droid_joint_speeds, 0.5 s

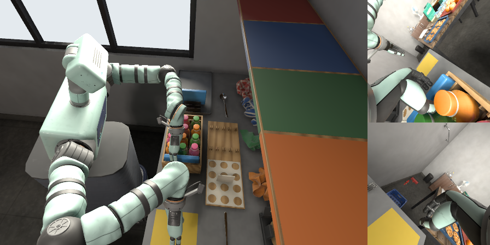R joints 150 93 -136 120 -149 135 -90, 441 -444 941, -2 -13 -99, -14 -98 13, 11, tips 13 27 105, 18 51 105, 3 52 105. L joints 98 28 -64 98 106 -71 8, 449 -136 885, 11 -3 -99, 15 99 -2, 38, tips 13 -15 104, 18 -65 106, 4 -65 105. Torso joints 131. Base. Camera 449 -569 1645, 5 63 -77, 100 -6 1

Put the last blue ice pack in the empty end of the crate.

[0.00, 0.00, 0.00, 0.00, 0.00, 0.00, 0.00, 0.87, 0.000, 0.000, 0.000, 0.000, 0.000, 0.000, 0.000, 0.000, 0.000, 0.14, 0.10, 0.09, 0.00, 0.25, -0.12, 0.01, 0.48, 0.000, 0.002, 0.000, 0.000, 0.000, 0.000, 0.000, 0.000, 0.000, 0.000, 0.000, 0.000, 0.000]
